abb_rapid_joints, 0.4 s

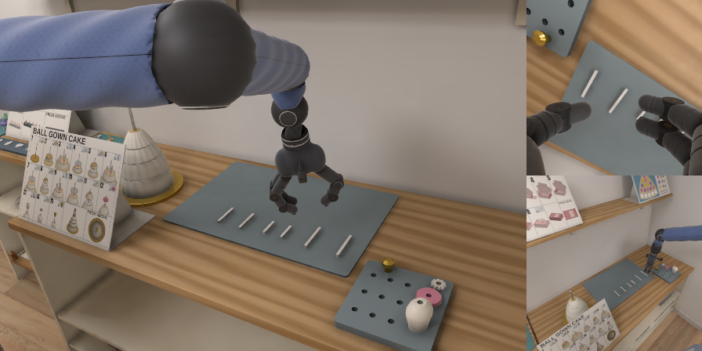R joints 101 76 -119 99 -62 -6 -6, 693 -659 168, 18 -3 -98, -46 88 -11, 55, tips 0 -39 165, 15 38 166, -15 38 166. Torso joints 904. Base. Camera -149 -1113 788, 72 49 -49, 52 -85 -10
MoveAbsJ [101.0,75.7,-119.3,98.9,-61.8,-6.0,-6.0], vmax, fine, tool0;
g_MoveTo 55.0;
Set_thumb [0.0,-39.3,164.8];
Set_index [15.2,38.2,166.0];
Set_middle [-15.2,38.1,165.7];
Set_torso [904.1];
Set_base [0.0,0.0,0.0];

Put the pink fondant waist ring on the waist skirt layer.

MoveAbsJ [97.6,76.3,-118.4,87.4,-62.7,-1.3,-9.9], vmax, fine, tool0;
g_MoveTo 55.8;
Set_thumb [0.0,-39.5,164.8];
Set_index [15.2,38.2,165.5];
Set_middle [-15.2,38.4,165.7];
